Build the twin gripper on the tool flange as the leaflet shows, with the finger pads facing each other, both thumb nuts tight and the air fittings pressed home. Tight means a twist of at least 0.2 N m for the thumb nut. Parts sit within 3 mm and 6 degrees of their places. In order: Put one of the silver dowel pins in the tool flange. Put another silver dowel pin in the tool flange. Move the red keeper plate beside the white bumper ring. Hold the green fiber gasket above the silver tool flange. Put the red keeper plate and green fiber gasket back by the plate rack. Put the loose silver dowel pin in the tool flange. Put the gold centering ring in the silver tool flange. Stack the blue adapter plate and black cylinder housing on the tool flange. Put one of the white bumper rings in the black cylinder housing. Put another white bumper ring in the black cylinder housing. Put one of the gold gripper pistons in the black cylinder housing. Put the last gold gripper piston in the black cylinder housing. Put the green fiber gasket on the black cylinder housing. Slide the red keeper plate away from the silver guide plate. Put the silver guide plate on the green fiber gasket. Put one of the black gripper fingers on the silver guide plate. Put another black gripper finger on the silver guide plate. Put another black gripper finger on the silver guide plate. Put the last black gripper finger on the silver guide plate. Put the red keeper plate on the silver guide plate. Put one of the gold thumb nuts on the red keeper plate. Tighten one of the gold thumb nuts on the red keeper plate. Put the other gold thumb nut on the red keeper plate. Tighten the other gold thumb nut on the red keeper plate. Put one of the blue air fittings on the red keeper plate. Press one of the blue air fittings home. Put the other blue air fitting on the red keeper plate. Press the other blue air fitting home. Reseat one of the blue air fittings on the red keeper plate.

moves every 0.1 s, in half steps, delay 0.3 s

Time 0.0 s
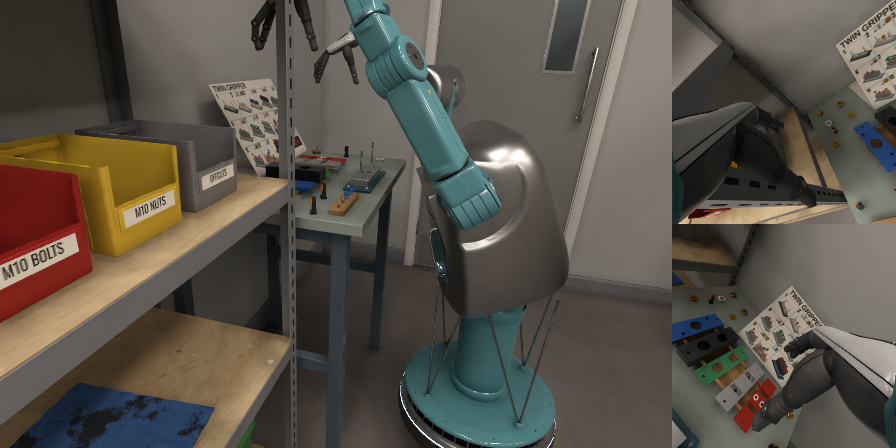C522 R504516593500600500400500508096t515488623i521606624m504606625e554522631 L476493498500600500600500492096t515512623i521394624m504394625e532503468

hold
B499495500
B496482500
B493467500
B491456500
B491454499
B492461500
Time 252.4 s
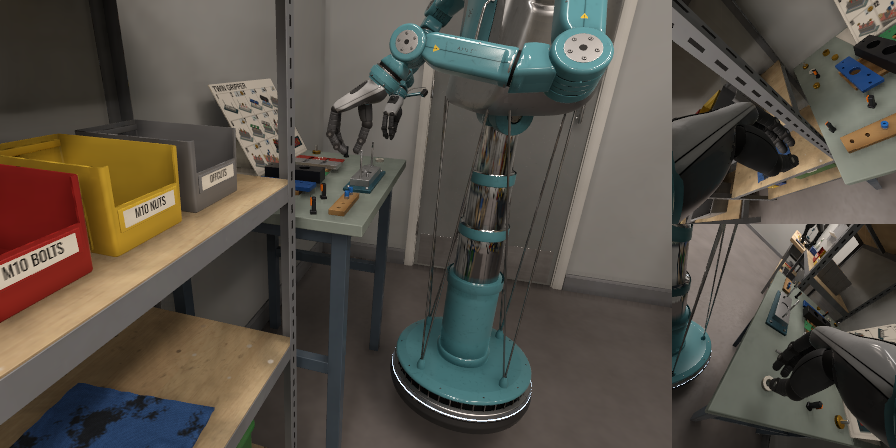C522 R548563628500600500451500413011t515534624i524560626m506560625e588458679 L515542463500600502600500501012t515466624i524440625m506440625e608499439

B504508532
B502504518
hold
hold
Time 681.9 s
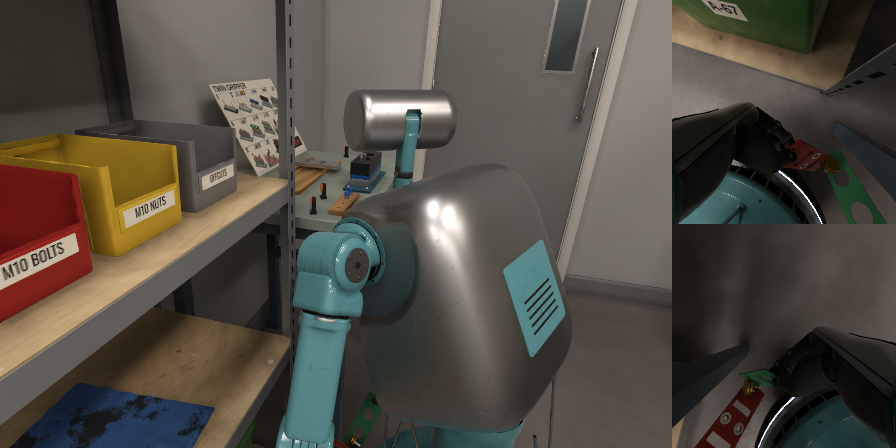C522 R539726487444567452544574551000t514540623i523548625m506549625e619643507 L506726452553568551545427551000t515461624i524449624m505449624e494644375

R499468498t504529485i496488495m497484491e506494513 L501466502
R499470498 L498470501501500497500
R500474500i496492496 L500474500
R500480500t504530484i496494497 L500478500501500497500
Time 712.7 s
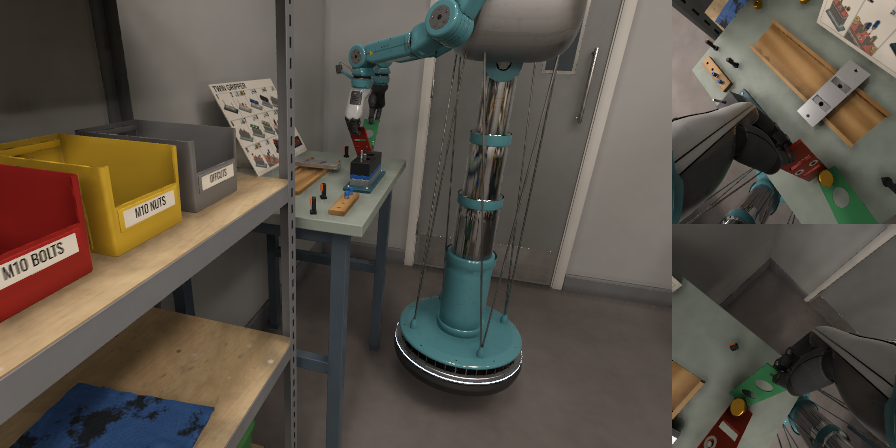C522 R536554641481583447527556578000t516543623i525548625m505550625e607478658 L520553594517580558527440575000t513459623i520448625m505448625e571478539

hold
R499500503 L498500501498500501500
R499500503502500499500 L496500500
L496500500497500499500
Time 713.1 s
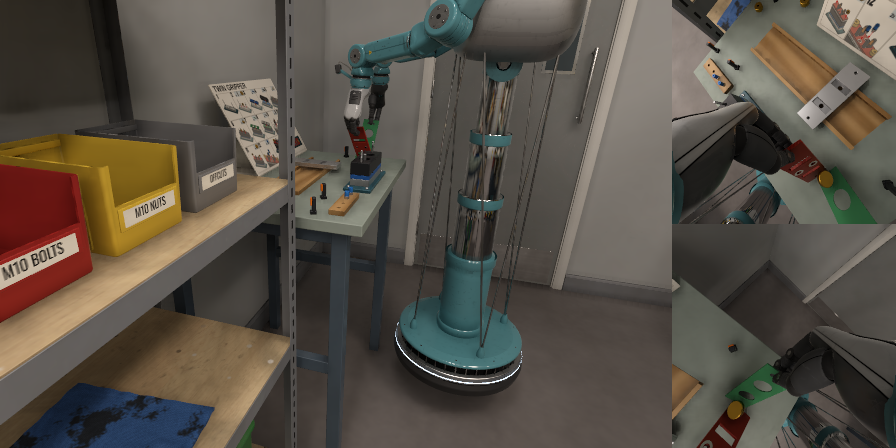C522 R536554641482584449528554579000t516543622i525548625m506550625e607478658 L519553594516581556528441576000t513459623i520448625m505448625e571478539

R500500500502500499500 L497498499
R501500502 L497498499498500501500
R501500502502500499500e496496506
R499500503 L497500499
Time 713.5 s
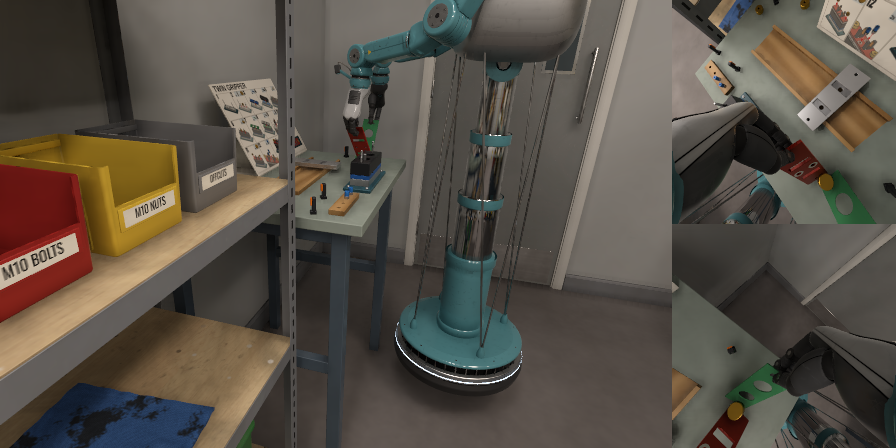C522 R536554642482585450528553580000t516543622i525548625m506550625e606478658 L518553594516582555528443577000t513459623i520448625m505448625e570477540

L496500500498500501500
R501500502502500499500t504525487i493484492m499484490 L496498500
R501500502 L497498499498500501500
R501500502502500499500 L497500499
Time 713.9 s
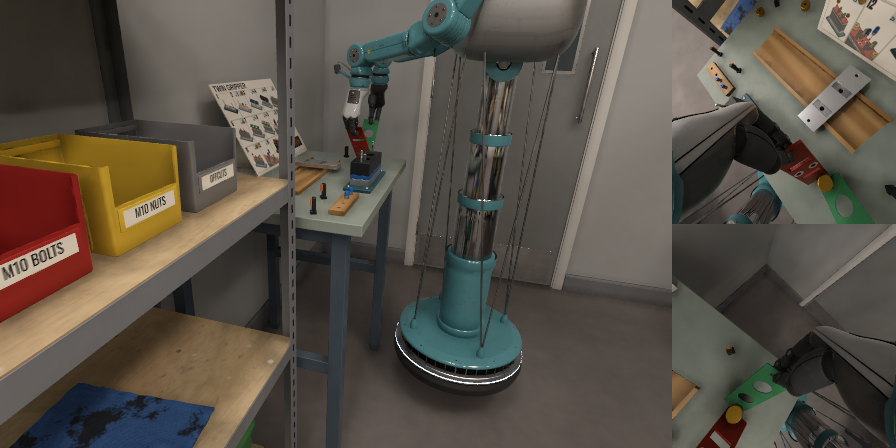C522 R536554642482586451528552581000t516544622i525548625m506550626e605477659 L518553594516582554528443578000t513459623i520448625m505448625e570477541

R501500502502500499500 L497500499498500501500
R501500502502500499500i494483491
L497500499
hold
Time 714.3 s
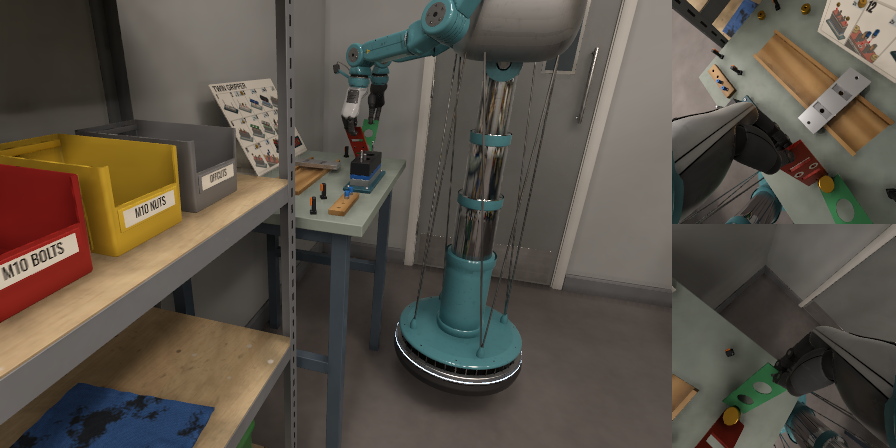C522 R536554643483586453529550582000t516544622i524548625m506550625e605477658 L517553593515583553528445578000t513459623i520448625m505448625e569477541

R500498500500500500500
hold
R500500500t504524488
hold
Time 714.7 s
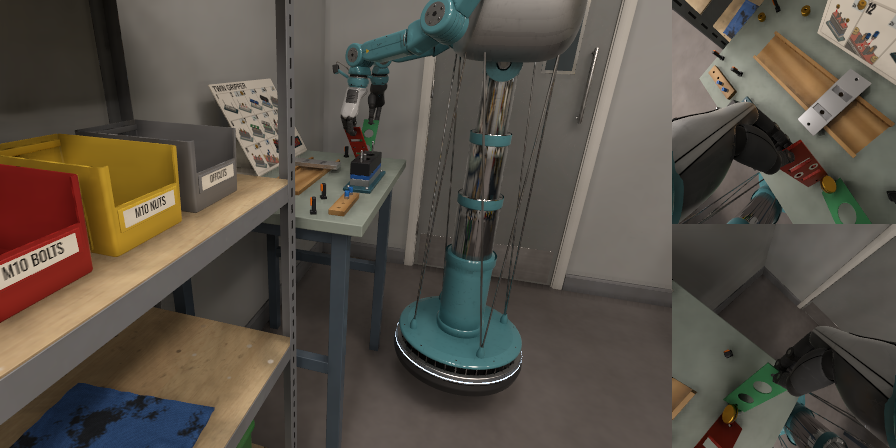C522 R536554643483587453529550582000t516544622i524548625m506550625e605477658 L517553593515584553529445579000t513459623i520448625m505448625e569476542

L500500500498500501500
R501500502500500500500
L500498500
R499500503 L499498498t502472486m500517489
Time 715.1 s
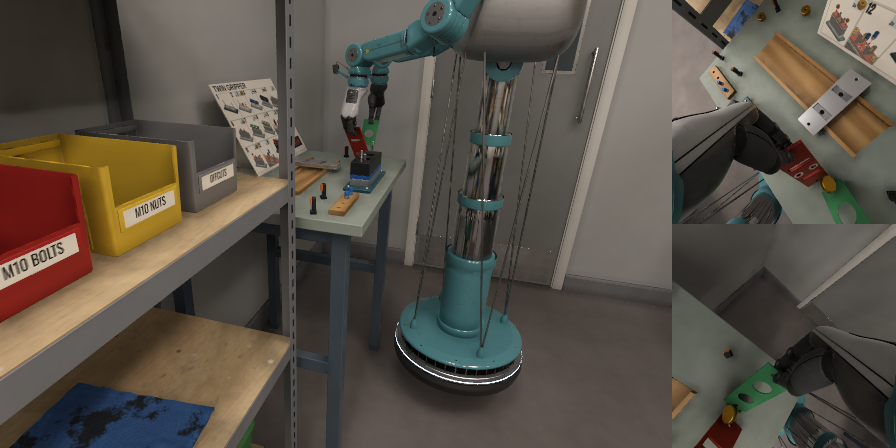C522 R536554643483587454529549582000t516544622i524548625m506550625e605477658 L517553593515584553529446579000t513459623i520448625m505448625e569476542

R499500503502500499500 L498500496498498501500
R501500502 L501500497
R501500502 L502498499497500499500
Rt503524488m499484489 Le492498497
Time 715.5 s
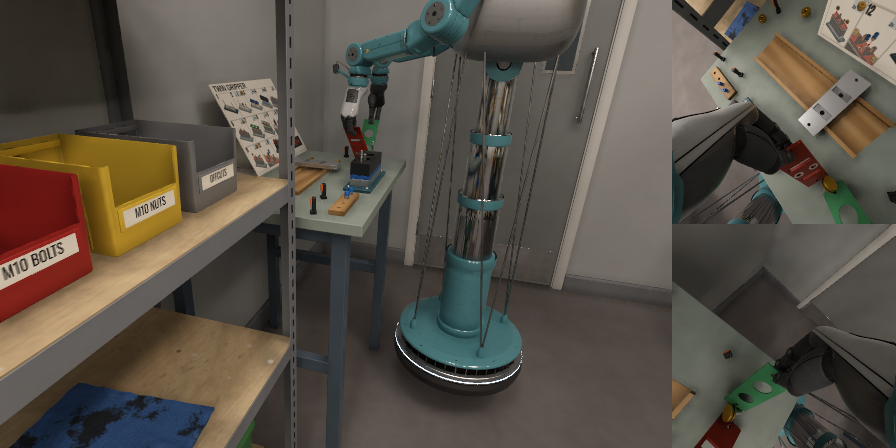C522 R536554644484587454529549582000t516544622i524548625m506550625e605477658 L517553593515584552529446579000t513459623i520448625m505448625e569476542

R501500502 L499498498498500501500
R502500504
R502500504502500499500 L499500498
hold
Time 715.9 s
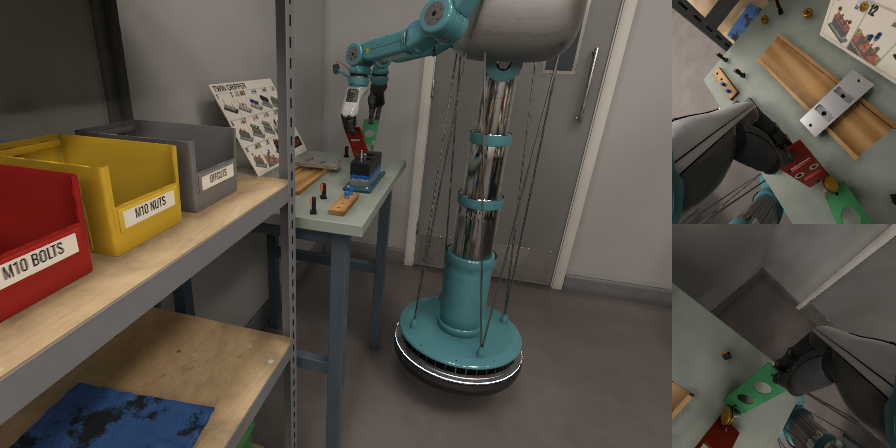C522 R536554644484588455529548583000t515544622i524548625m506550625e605477658 L517553593514585550528448580000t513459623i520448625m505448625e568476542

R501500502 L499500498498500501500
hold
R501500502 L499498498
R501500502503500501500 L499498498498500501500
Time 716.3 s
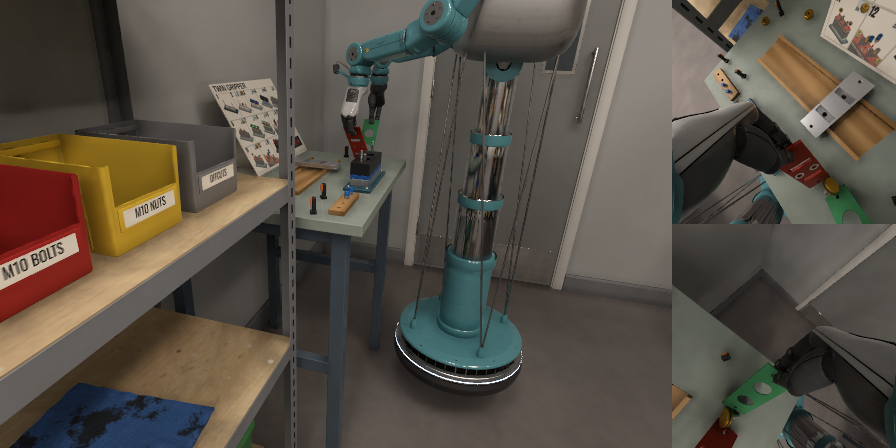C522 R537554644484588455529547583000t515544622i524548625m506550625e605477659 L517553592514585550529448581000t513459623i520448625m505448625e568476541

R501500502
hold
hold
R503496507 L496494495t502473487
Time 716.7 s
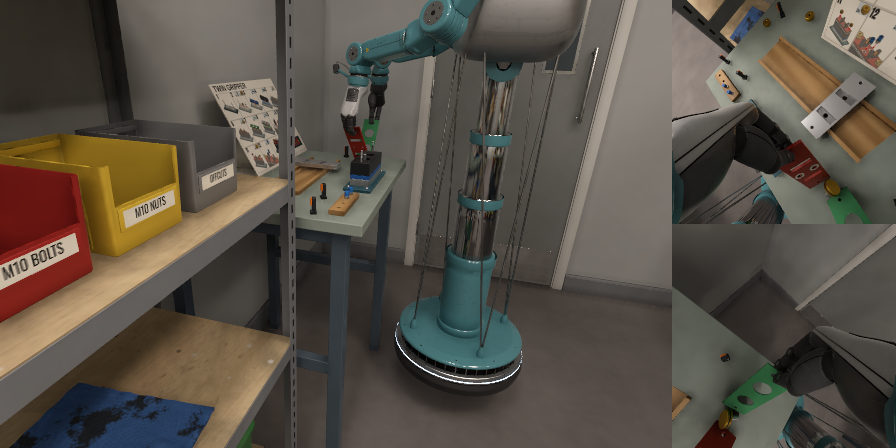C522 R537554645484588456529547584000t515544622i524548625m506550625e605477659 L516553592513586549529450581000t513459622i520448625m505448625e568476541

R505488515 L493488490
R508482521 L489484487
R509478524t503523489i494483491m499483489 L489480490
R509474529 L486474494
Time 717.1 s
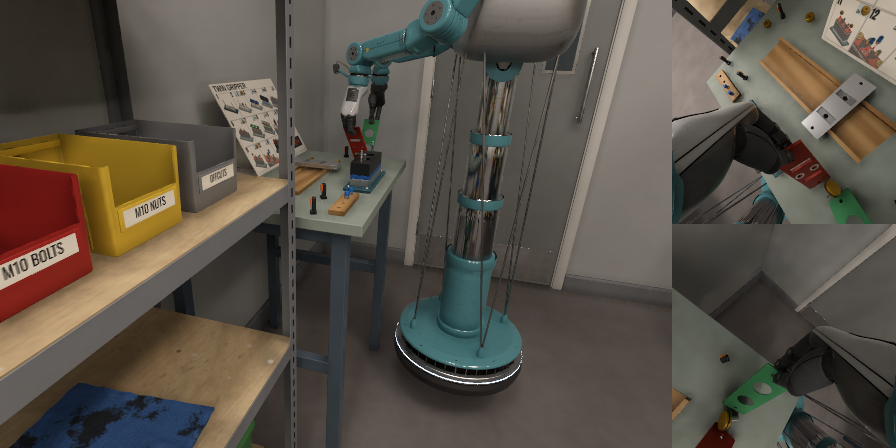C522 R537553646484589457529546584000t515544622i524548625m506550625e606477660 L516552591513586549529450581000t513459623i520448625m505448625e568476540

R509474527 L485472496
R508474525 L486472498
R508472525 L488472497
R508470525 L488470499
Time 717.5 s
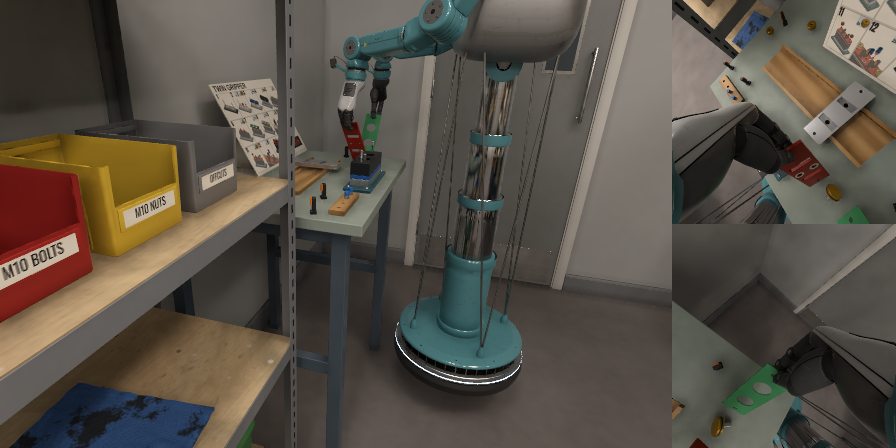C522 R539549651484589456529546584000t515543622i524548625m506550625e609478664 L513548589513586549529450581000t513459623i520448625m505448625e567476539

R508472525 L488468499
R505478520 L489474501
R504484513 L492482502
R501490506 L496490500
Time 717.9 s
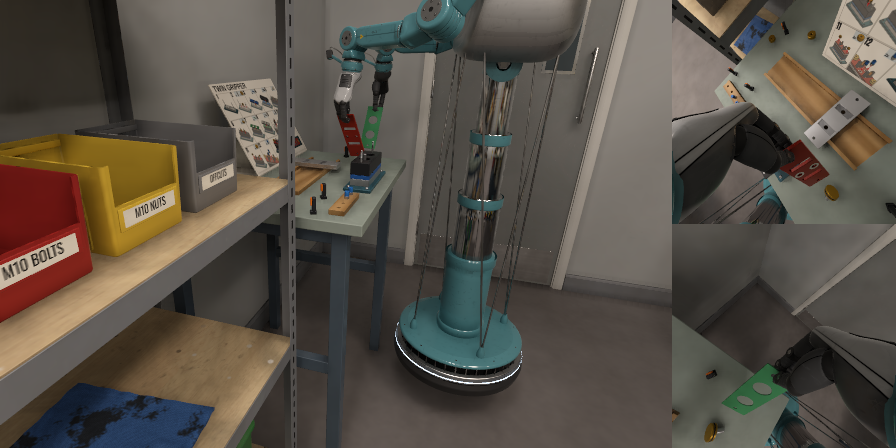C522 R541543657484589456529547584000t515543622i524548625m506549625e612478669 L511542589513586549529450581000t513459623i520448625m505448625e565475538

R501498502
hold
hold
R500500500
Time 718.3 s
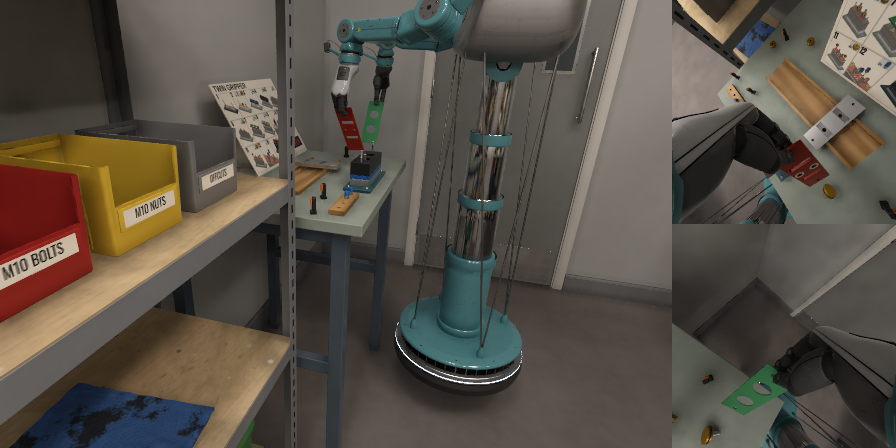C522 R541539660484588456529547584000t515543622i524548625m506549625e614477671 L509538589513586549529450581000t513459623i520448625m505448625e564474537

Ri494483491m499483488 L500498500
hold
R500498500
Re497504508 Le495506498
hold
Re498512505 Le496514497
Re499518503 Le496518497
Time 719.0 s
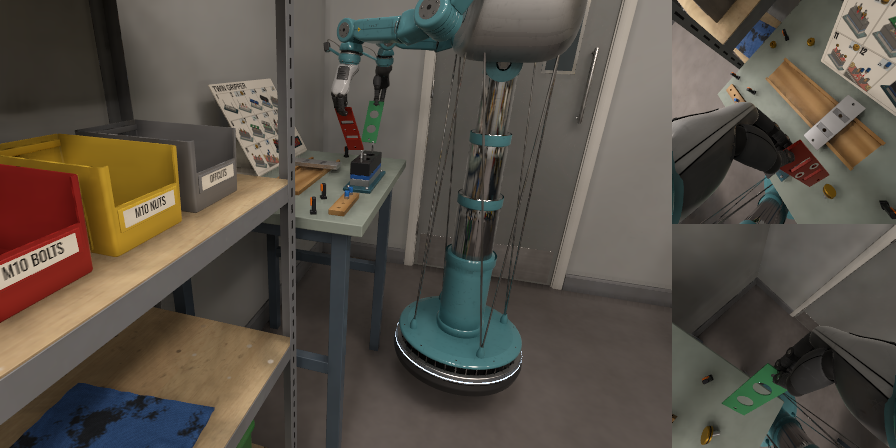C522 R541539660484588456529547584000t515543622i524548625m506549625e614477671 L509538589513586549529450581000t513459623i520448625m505448625e564474537

Re500520504 Le496520497
Re498520505 Le496520497
Re498522505 Le496524495
Re496526506 Le494526496
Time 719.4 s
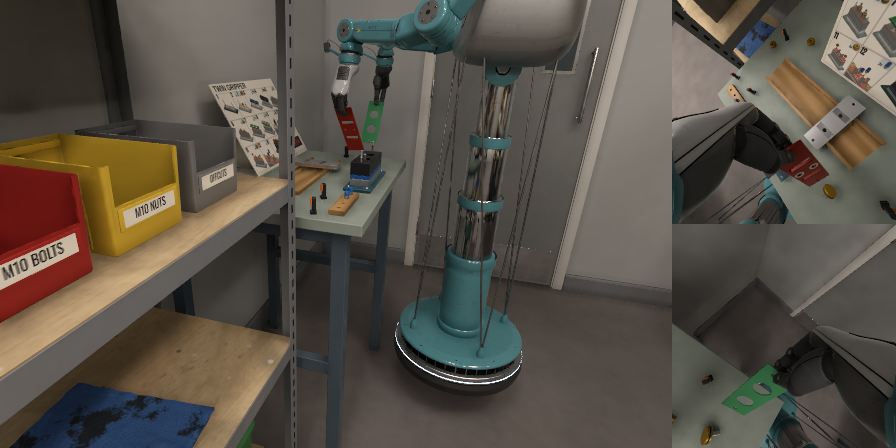C522 R542539660484589456529546584000t515543622i524548625m506549625e614481673 L509538589513586549529450581000t513459623i520448625m505448625e563478536

Re496526506 Le495526498
Re495528504 L500498500e493528499
R500498500e494530505 Le492530497
Re494532505 L500498500e490532498
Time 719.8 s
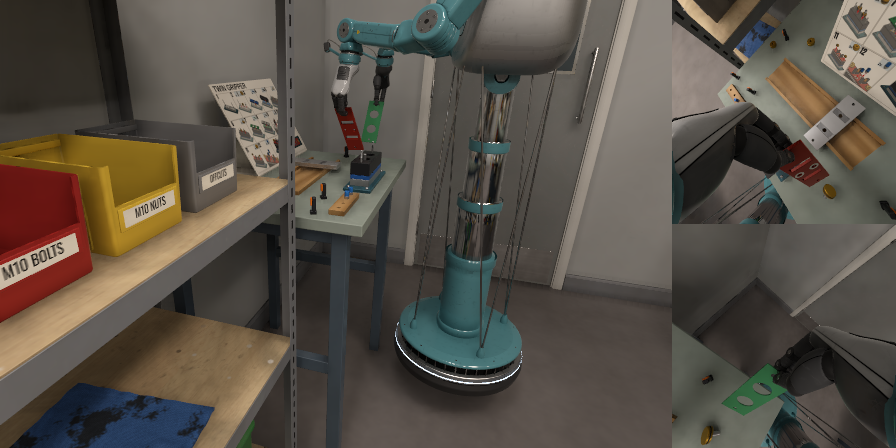C522 R541539660484589456529546584000t515543622i524548625m506549625e613485674 L509538589513586549529450581000t513459623i520448625m505448625e563482535

Re494534505 Le491534500
Re492536506 Le489534501
Rm498482487e489536505 Le489536501
Re487536506 Lt503474487e488536503
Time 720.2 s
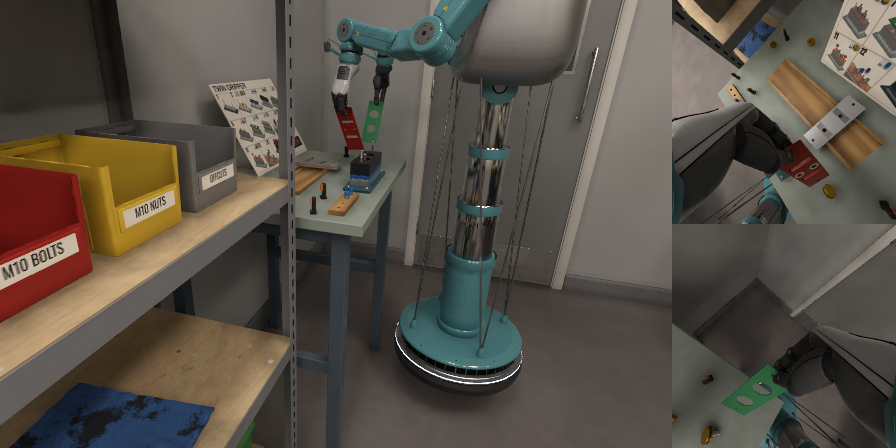C522 R541539660484589456529547584000t515543622i524548625m506549625e612493675 L509537589513586549529450581000t513459623i520448625m505448625e561491535

R497498499e484526523 Le488534503
Re478504555 Le486532502
Re475492568 L499498503e473524491
R503500501e477494558 L499498503e459512475
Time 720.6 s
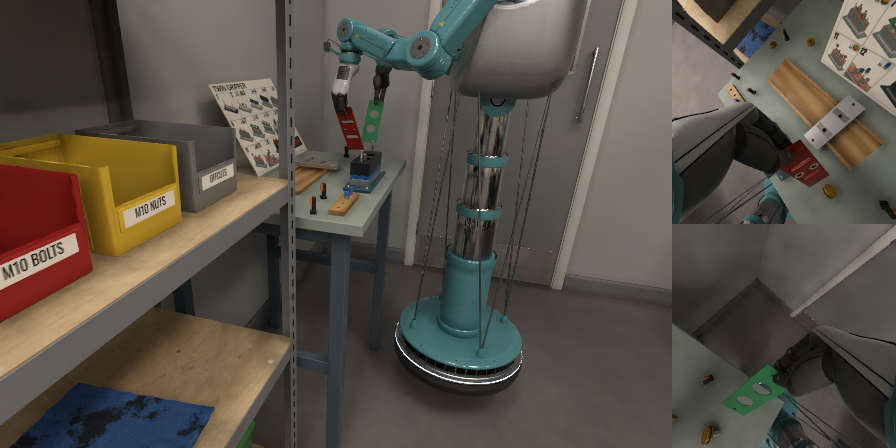C522 R541539660484588456529547584000t515543622i524548625m506549625e611499676 L509537589513586549529450582000t513459623i520448625m505448625e560497535

Re477494549 Le447498463
R500500500e478496542 Le448494465
Re478498537 Le456496472
R501500502e480500532 Le461500479
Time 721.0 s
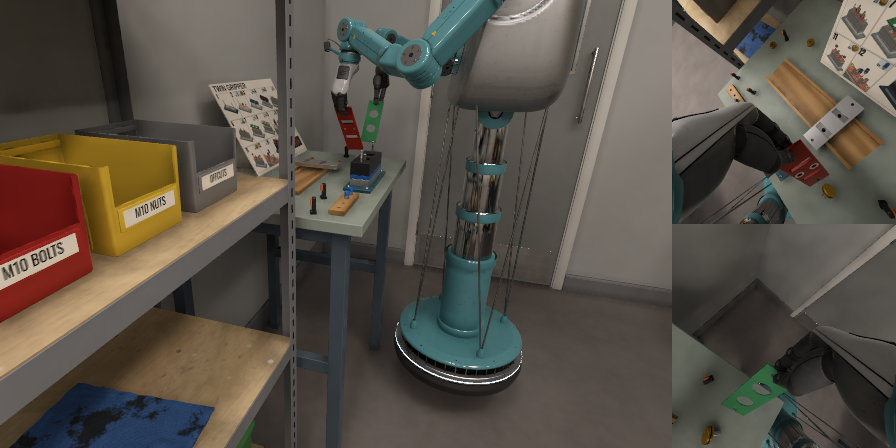C522 R541539660483589457529546584000t515543622i524548625m507549625e606500688 L509537589513587548529450582000t513459623i520448625m505448625e554502532

Re480502527 Le465500482
Re481502525 Le466500485
Re481500525 L499500498e467500487
Re480502523 Le470502488
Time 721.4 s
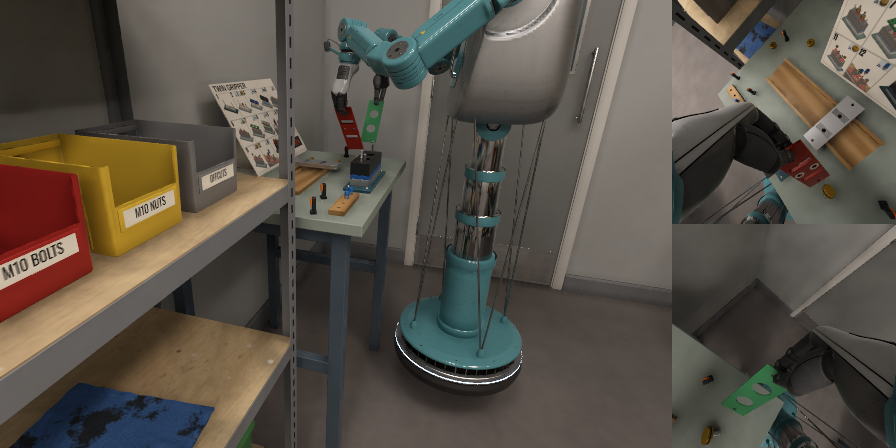C522 R541539660483589457529546584000t515543622i524548625m507549625e600499698 L509537589513587548529450582000t513459623i520448625m505448625e542502525

Re481504520 Le471502490
R500500500e482502518 Le472502492
R500500500499500498500e482502518 Le474502492
Rt503522489m497481486e483504515 Le475502494
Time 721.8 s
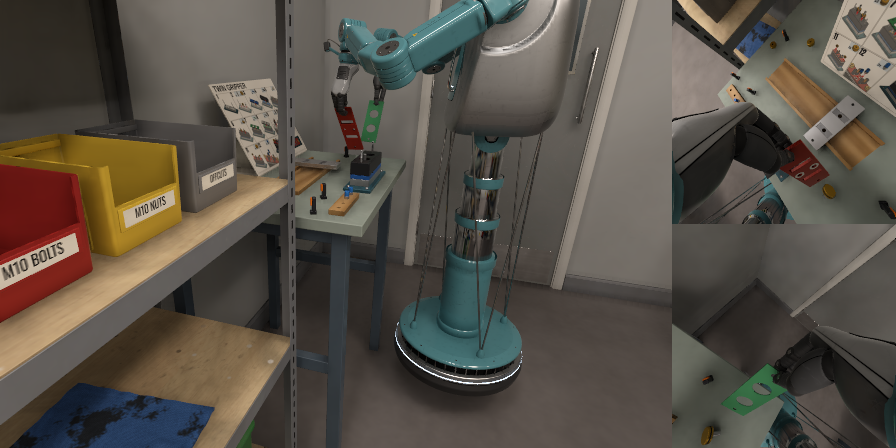C522 R541539660483589457529546584000t515543622i524548625m507549625e597500702 L509537589513586549529450582000t513458623i520448625m505448625e537502523

Re485504514 Le476502496
Re485504514 L500500500e479504497
Re486506511 Le479506497
R500502500e486508511 Le479506499
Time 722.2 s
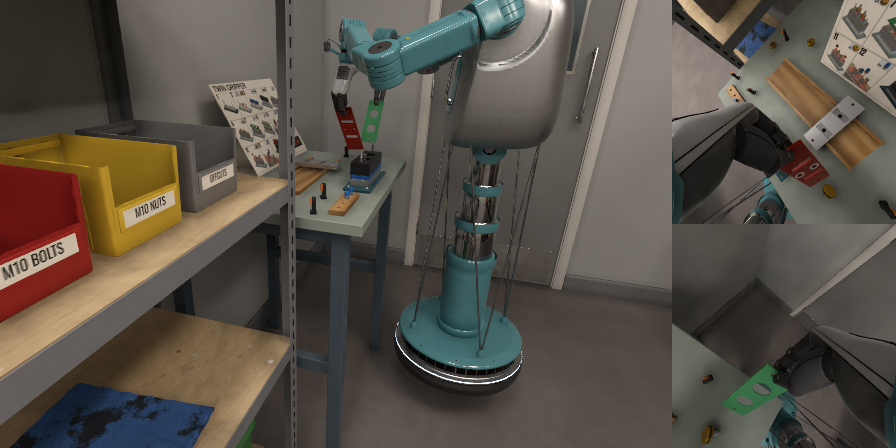C522 R541539660484589456529546583000t515543622i524548625m507549625e593500705 L509537589513586549529450581000t513458623i520448625m505448625e532503521

Re487506511 Le482506500
Re490504507 Le487504500
Re492504506 Le488502499
Re492502506 Le490500498
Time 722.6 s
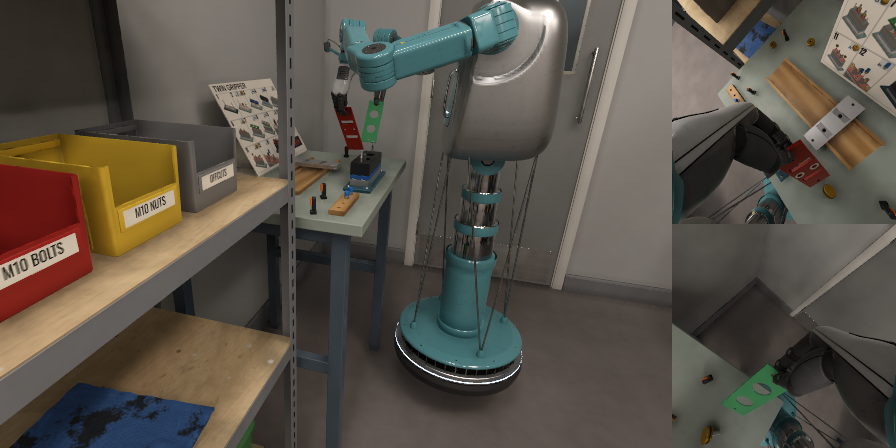C522 R541539660484589456529546583000t515543622i524548625m506549625e590502708 L509537589513586549529450582000t513458623i520448625m505448625e527504520

Re494502505 L500502500e491502500
Re495502504 Le493502499
hold
R500502500e496502502 Le496502500
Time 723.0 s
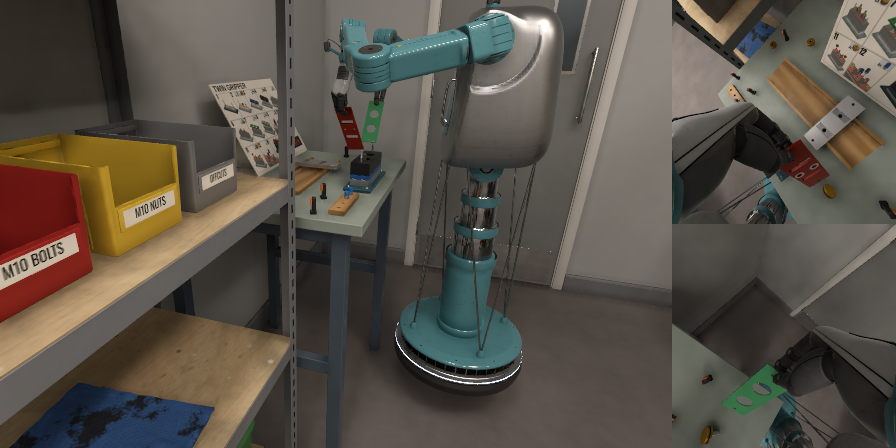C522 R541539660484589456530547583000t515543622i524548625m506549625e588502710 L509537589513586549529450582000t513458623i520448625m505448625e524504520

hold
L500502500
hold
hold
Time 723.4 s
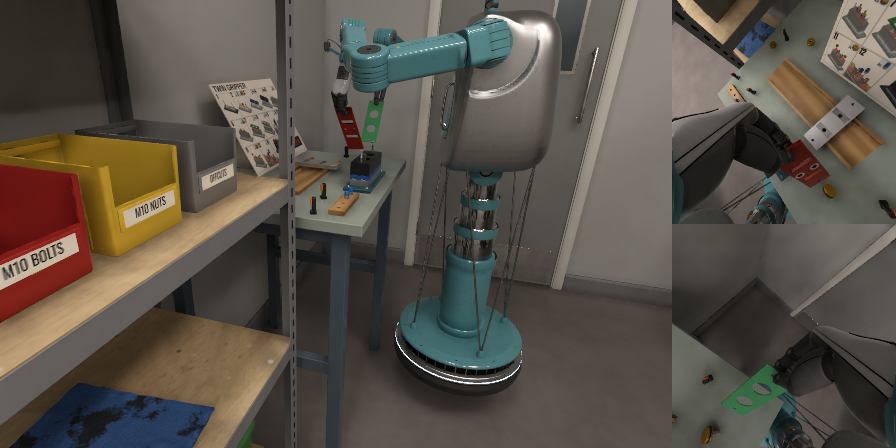C522 R541539660484589456529546583000t515543622i524548625m506549625e587503710 L509537589513586549529450581000t513458623i520448625m505448625e523505520

hold
hold
R496498502 L493500499
R491496504e497486504 L483500497e496484495
R486492507498500501500 L473500495502500499500e496476487
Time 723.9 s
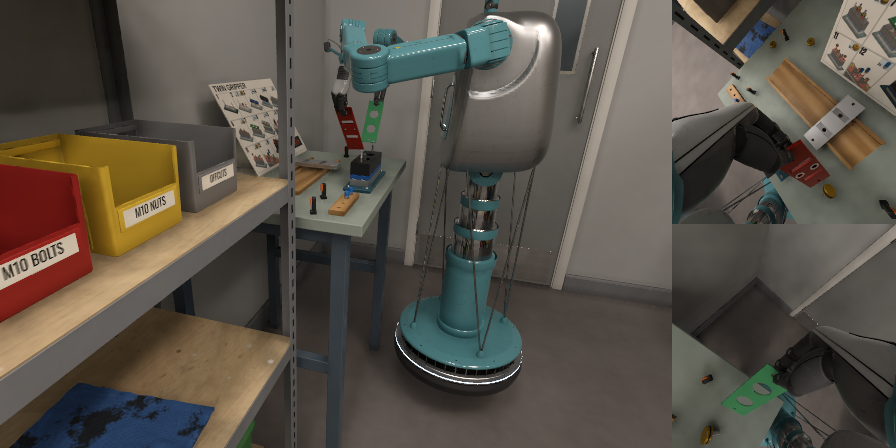C522 R541539660484589456529547583000t515543622i524548625m506549625e587503710 L509538589513586549529450581000t513458623i520448625m505448625e523505520

R480490510e499480503 L466502490505498497500e499476480
R480488510498498501500 L464502486512496497500e505478469
R482488509498498501500e499480503 L467506482516494497500e509482463
R481490507496500502500t504522490 L468508480518494496500e510488460
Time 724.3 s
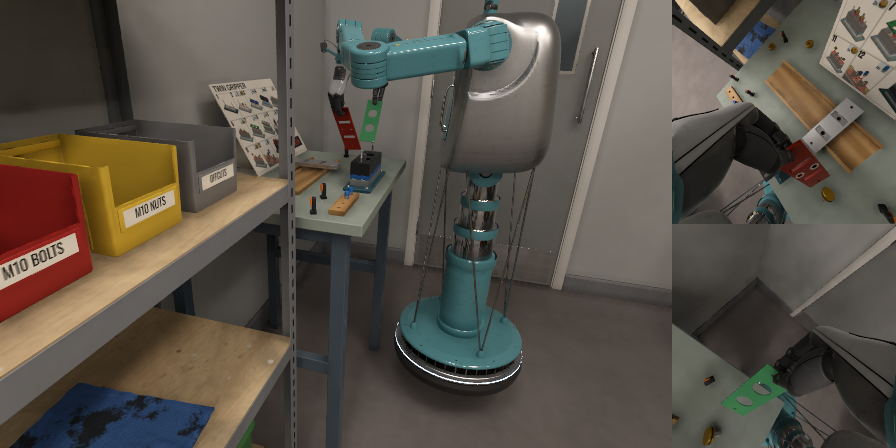C522 R540538660484588456529547583000t515543622i524548625m506549625e587501711 L506538589514586549529449581000t513458623i520448625m505448625e522502519

R478488509496500502500e498480501 L468508480518494496500t503475488m500518488
R478488510 L469510477518494496500
R480488510498498501500e497478499 L471512476518494496500
R481490507 L473514475515494495500
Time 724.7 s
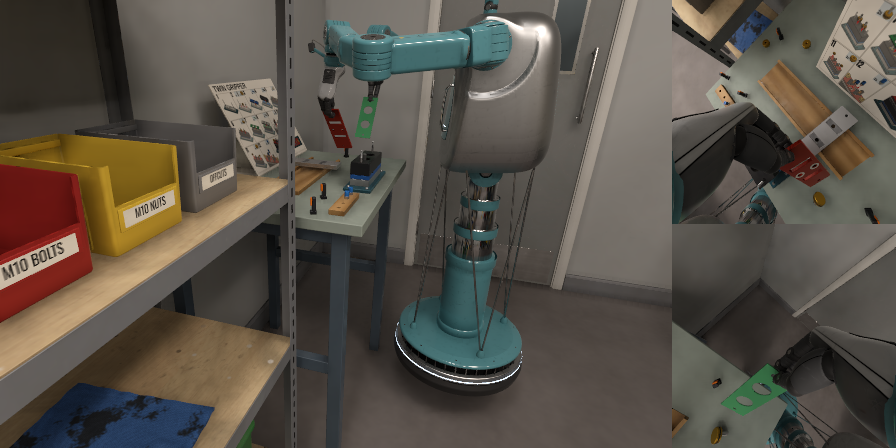C522 R535536662484587454528549583000t515543622i524548625m506549625e586497711 L498539585514580558524440577000t513458623i520448625m505448625e524498511

R480488510498500501500e497480499 L473512475515494495500
R480488510 L474514475518494496500
R480488510498500501500e496482497 L476516474518494496500
R479488508 L476516474518494496500
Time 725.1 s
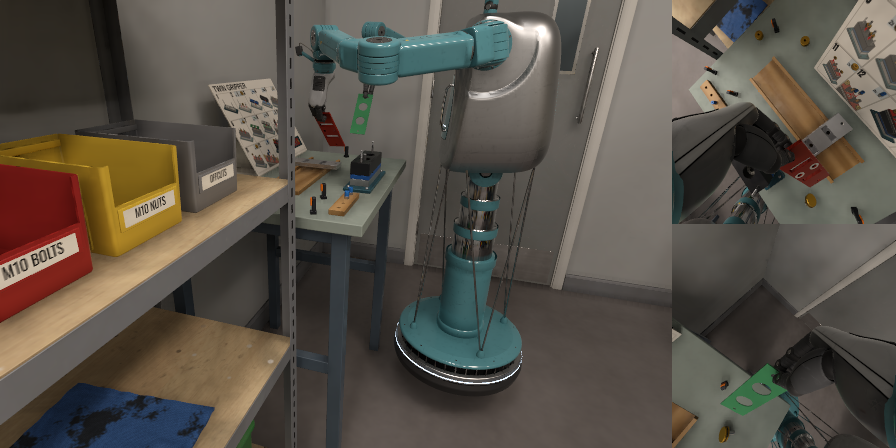C522 R531533664484587453528550582000t515543623i524548625m506549625e585493711 L492541581514572568519430569000t513458623i520448625m505448625e527500505

R480490510496498502500e496482497 L475516476518494496500
R480490510 L475518476516494497500
R480488510e496480497 L477518475515494495500
R479488508498500501500 L479520475517494494500
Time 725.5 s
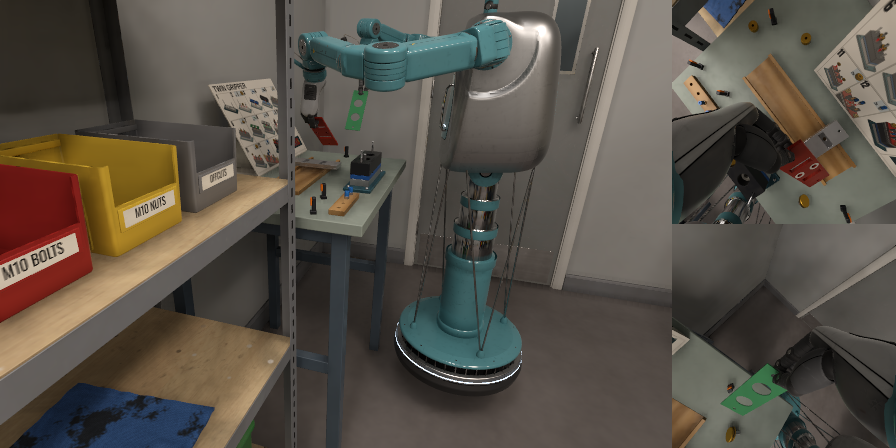C522 R526530666484586451527551581000t515543623i524548625m506549625e584489710 L486544576513562578513421560000t513459623i520448625m505448625e530503499

R480488510m497480485e496484495 L481522474518494496500
R480488510498500501500 L482524476513494498500
R481490507498498501500 L485524478508496498500
R483492506498498501500 L488520484
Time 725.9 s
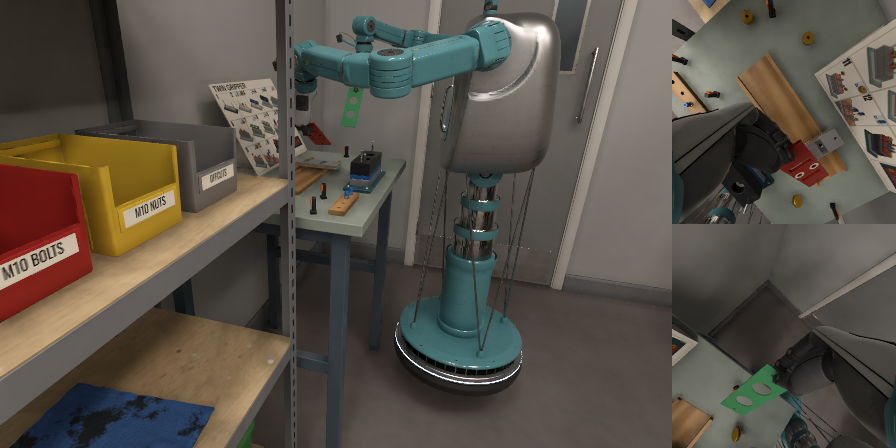C522 R522528668484585450526553581000t515543623i524548625m506549625e583485709 L481548571511551585508414551000t513459623i520448625m505448625e533507495

R487494506498500501500 L493516490
L498508496
hold
hold
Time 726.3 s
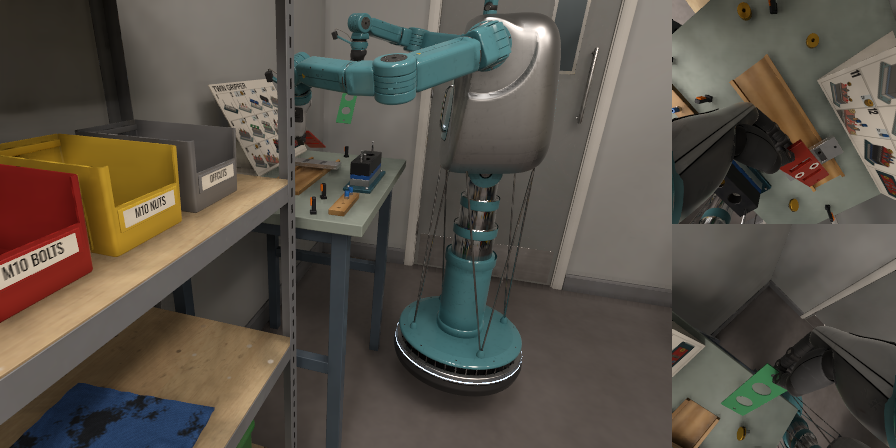C522 R518526670484584448525554580000t515543623i524548625m506549625e582484708 L477553566510545589505411545000t513459623i520448625m505448625e535509493

R500500500
hold
L502500504502500499500
L503504510
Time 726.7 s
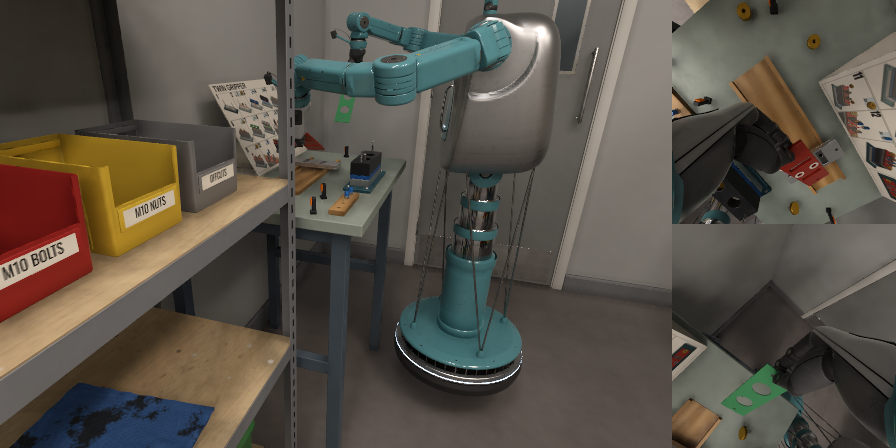C522 R517525670484584448525555580000t515543623i524548625m506549625e581483707 L477554566510545589505411545000t513459623i520448625m505448625e535509493

L503506516
L505508520
L506510522502500499500
L506514522
L505514520503500501500
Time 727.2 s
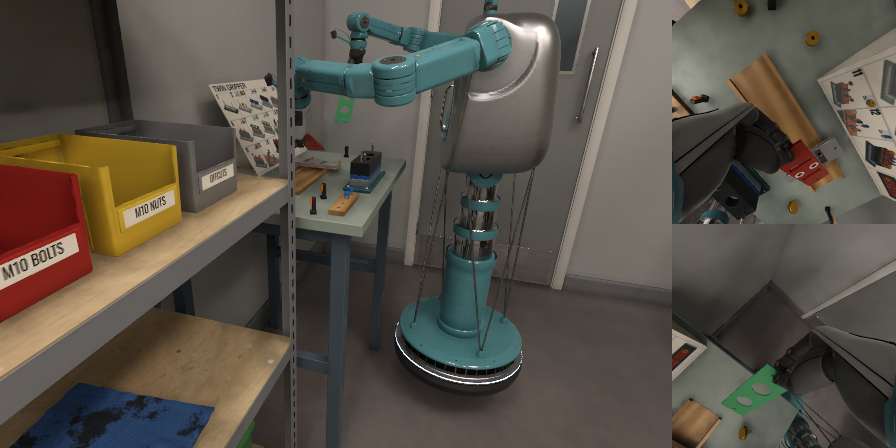C522 R517525670484584448525555580000t515543623i524548625m506549625e581483707 L478554568510545589505411545000t513459623i520448625m505448625e534510494

L504514518
L504516518502500499500
L503518516
L504520513502500499500
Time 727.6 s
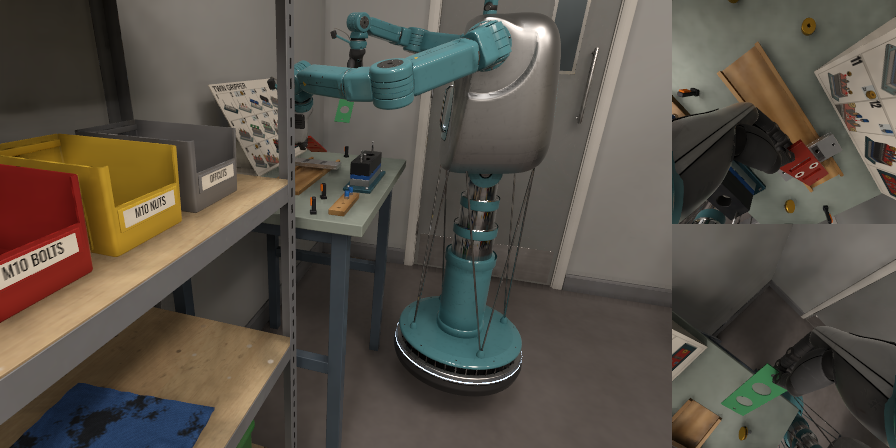C522 R517525670484584448525555580000t515543623i524548625m506549625e581483707 L479558573510544589505410544000t513459623i520448625m505448625e534512497

L503522512
L503522510
L503522510503500501500
L503524507
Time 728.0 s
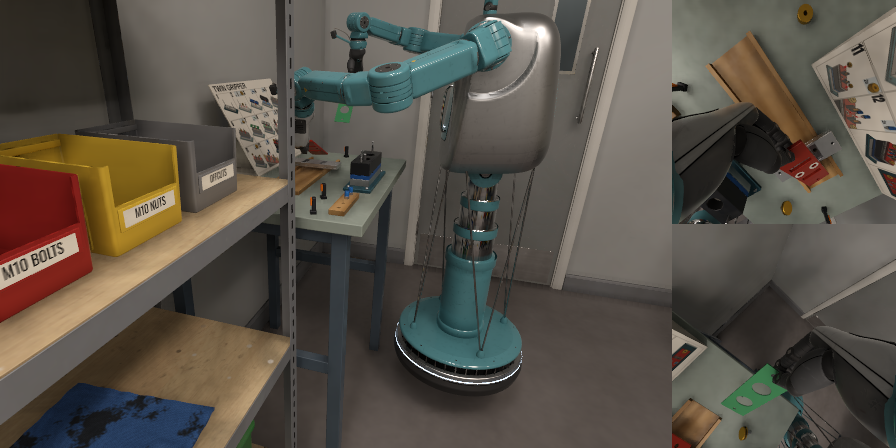C522 R517526670484584448525555580000t515543623i524548625m506549625e581483707 L480561576510543590505410543000t513459623i520448625m505448625e533514498

L504524505
L503524505502500499500
L502524504
L501524502
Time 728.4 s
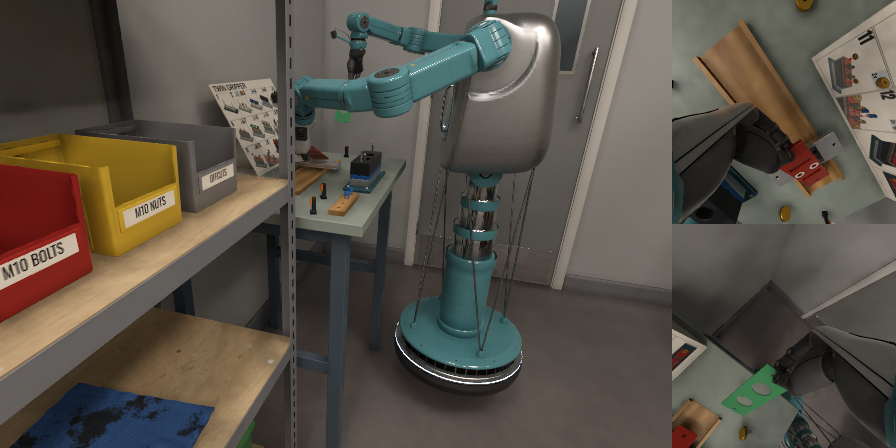C522 R517525670484584448525555580000t515543623i524548625m506549625e581483707 L480566578510542590505409542000t513459623i520448625m505448625e534517500

L501524502
L501526502502500499500
L500526500
L499520498
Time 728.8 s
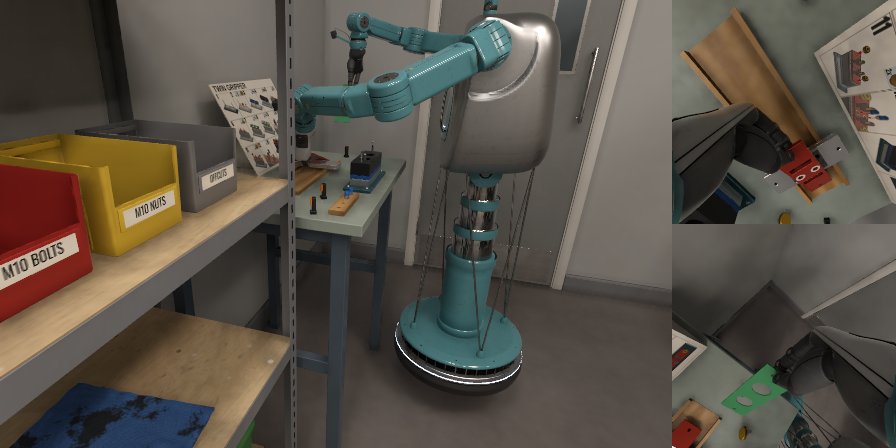C522 R517525670484584448525555580000t515543623i524548625m506549625e581483707 L481572579510542590505409541000t513458623i520448625m505448625e534519501

L499516498
hold
L501504502
hold
